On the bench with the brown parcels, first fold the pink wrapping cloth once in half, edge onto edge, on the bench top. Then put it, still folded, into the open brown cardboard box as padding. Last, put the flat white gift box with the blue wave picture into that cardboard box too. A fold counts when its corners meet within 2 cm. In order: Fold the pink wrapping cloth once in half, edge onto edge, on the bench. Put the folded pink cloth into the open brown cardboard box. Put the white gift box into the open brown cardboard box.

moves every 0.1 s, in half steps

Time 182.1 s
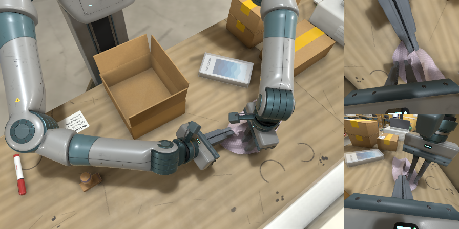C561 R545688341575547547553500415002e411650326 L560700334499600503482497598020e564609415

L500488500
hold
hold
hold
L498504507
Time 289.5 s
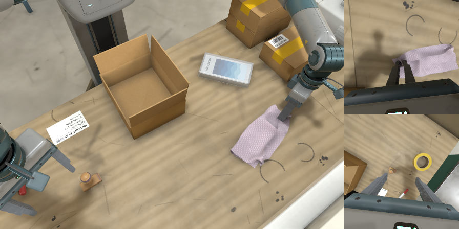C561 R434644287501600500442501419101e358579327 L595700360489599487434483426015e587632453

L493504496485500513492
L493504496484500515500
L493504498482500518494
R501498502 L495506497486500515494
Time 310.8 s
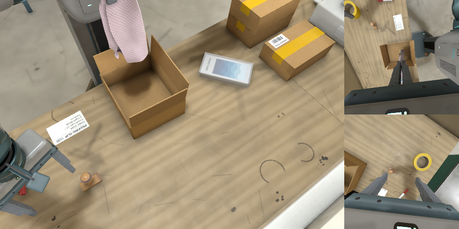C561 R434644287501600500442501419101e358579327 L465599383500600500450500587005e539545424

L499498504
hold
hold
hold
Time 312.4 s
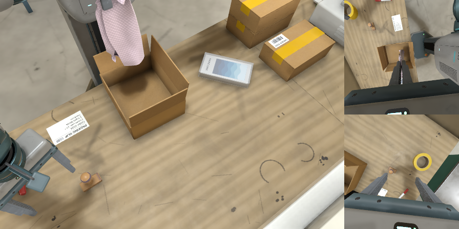C561 R434644287501600500442501419101e358579327 L461605385500600500450500587005e537545422

L460570527
L468570524499500502500
L473572523
L477572521
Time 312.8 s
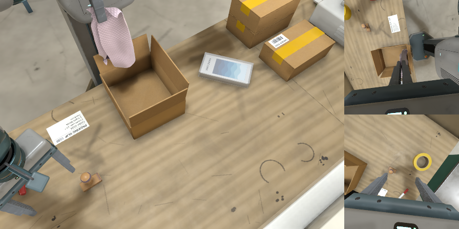C561 R434644287501600500442501419101e358579327 L455618388500600500450500586005e535548418

L479572521
L481570520
L484566517
L489560514500500500500e492520479
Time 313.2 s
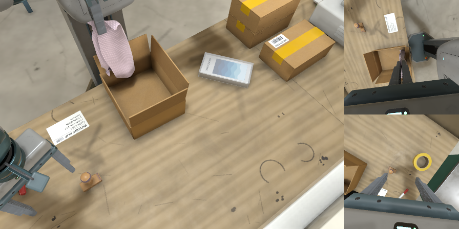C561 R434644287501600500442501419101e358579327 L452630391500600500450500586005e533552414

L493556511
L496554507
L498554501498500501500
L505554490498500499500
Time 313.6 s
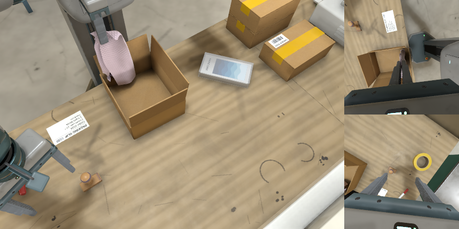C561 R434644287501600500442501419101e358579327 L451640391500600500450500586005e532555411

L512554478495500497500
L521552465493500496500
L525552457490500495500
L528552452488500495500
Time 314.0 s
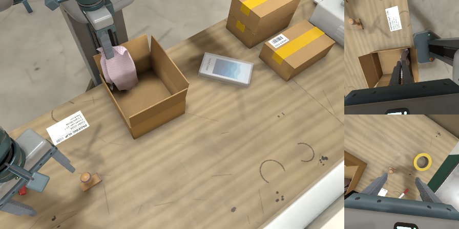C561 R434644287501600500442501419101e358579327 L454650385502600496449505586005e532560408

L526556455488500493500
L528556452488500493500
L526556455488500493500
L526556453488500493500e495526485
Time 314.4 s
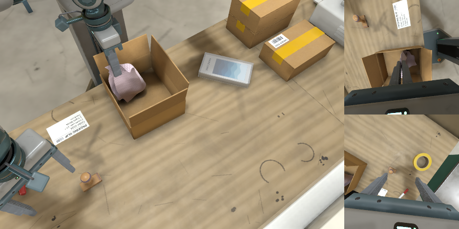C561 R434644287501600500442501419101e358579327 L459660376506599489450512586005e532565405

L526556453488500493500e495526485
L526556455488500493500e495528485
L525554457488502493500e497530484
L523552460488502493500e497530484
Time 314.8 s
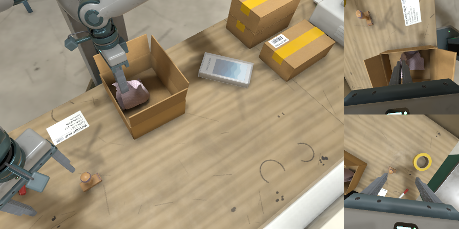C561 R434644287501600500442501419101e358579327 L463670368510598483451520585005e531570402

L523548460488500495500e495530485
L522548460488500495500
L522548460488500495500
L522548460488500493500
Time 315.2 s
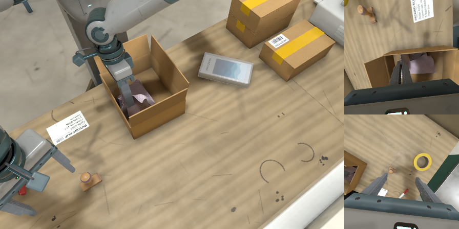C561 R434644287501600500442501419101e358579327 L467679361513596477451526583005e531575400

L520548463489500493500
L519546465490500495500
L515542473493500496500
L511538482493500498500
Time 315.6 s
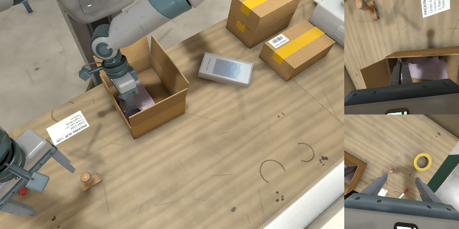C561 R434644287501600500442501419101e358579327 L469686355516595473452531582005e529581397

L509534487
L506532492496500499500
L503522495498500499500
L502510499
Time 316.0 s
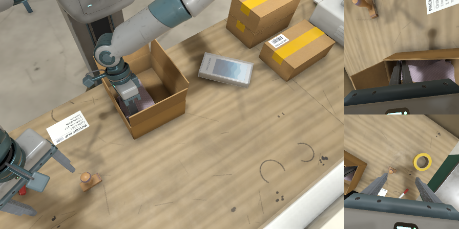C561 R434644287501600500442501419101e358579327 L471692353516594470452534581005e529585395

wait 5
L501498504
hold
hold
L501496504495502506500
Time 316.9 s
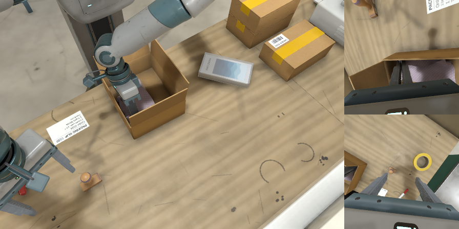C561 R434644287501600500442501419101e358579327 L471692353517594470452534581005e529585395

L501494504491502511500e533502513
L501492504485504521500
L502490506481506529500
L500488506480506531500
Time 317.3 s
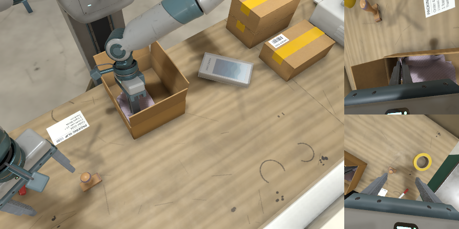C561 R434644287501600500442501419101e358579327 L471691353504592462450535579005e537586399

L500486508480506531500
L500488506483506526500e570530538
L500490506487504519500
L499494504491502511500
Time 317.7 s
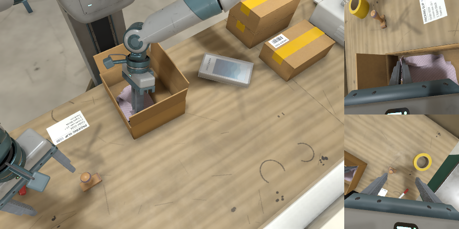C561 R434644287501600500442501419101e358579327 L471690354490588454447535578005e550591405

hold
hold
hold
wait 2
L502494499508500498500
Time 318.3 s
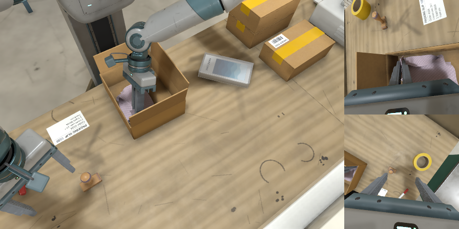C561 R434644287501600500442501419101e358579327 L471690354489587453447535577005e552593406

L504492499517500495500
L503486497529502493500
L503484497536502494500
L503482497534500494500
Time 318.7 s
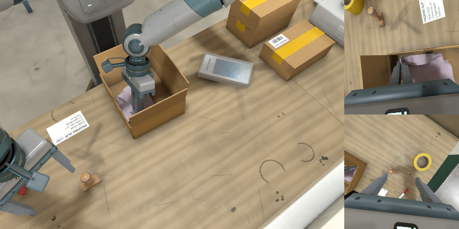C561 R434644287501600500442501419101e358579327 L471688353491593466448525582005e547586405

L501486498526500496510e472476490
L499490502516500499507
L499494504508500500505
L497496509
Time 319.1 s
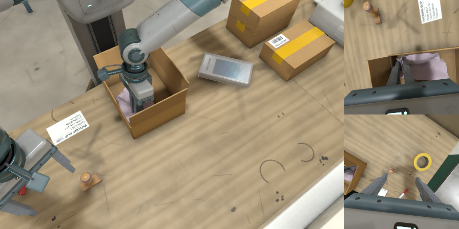C561 R434644287501600500442501419101e358579327 L471686353492597478449515584015e543582404

L497498509500500500507
L497498509
L498500509
hold
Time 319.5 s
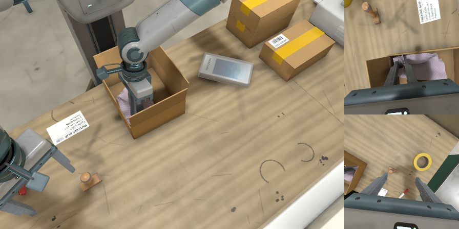C561 R434644287501600500442501419101e358579327 L471686354492597478449515584022e543582404

L500496506
L499480504501500502500
L499460504502500501500
L500444506505502503500
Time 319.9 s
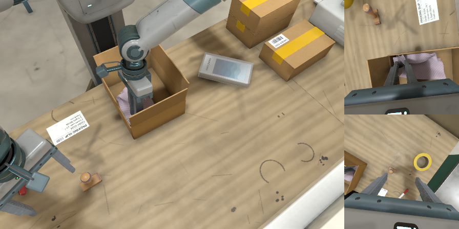C561 R434644287501600500442501419101e358579327 L471684354492597478449515584022e544581405

L500436508507502504500
L499434511507502504500
L496440520506500507500e512474519
L481458541504502513500e521486521
